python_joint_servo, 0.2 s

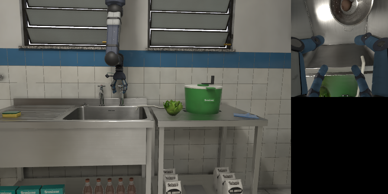R joints 21 -28 129 0 -102 43, 131 -50 1060, -1 0 -100, 45 -90 0, 86, tips 0 -51 146, 50 0 146, 0 51 146, -50 0 146. Torso joints 681. Base. Camera -1441 270 1229, 94 -32 -13, -32 -95 1
arm.servo_j([0.369, -0.481, 2.257, -0.002, -1.783, 0.742])
arm.gripper.move(0.086)
arm.move_thumb(0.000, -0.051, 0.146)
arm.move_index(0.050, 0.000, 0.146)
arm.move_middle(0.000, 0.051, 0.146)
arm.move_ring(-0.050, 0.000, 0.146)
torso.move(0.681)
base.move(0.000, 0.000, 0.000)

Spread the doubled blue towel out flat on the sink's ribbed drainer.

arm.servo_j([0.368, -0.482, 2.258, -0.001, -1.782, 0.743])
arm.move_middle(0.001, 0.051, 0.146)
base.move(-0.044, -0.035, -0.090)
